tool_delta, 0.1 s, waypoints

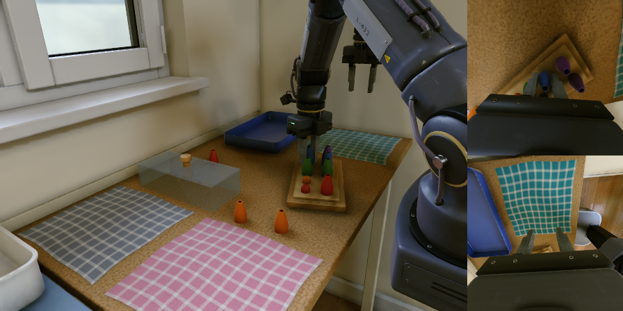R 374 206 1017, 0 100 0, 82 0 -57, 45. L 182 347 821, 0 100 0, 86 0 50, 27. Base. Camera 397, -2 37 93, 100 4 0

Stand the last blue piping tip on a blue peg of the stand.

R500500500 L498498501500500500496
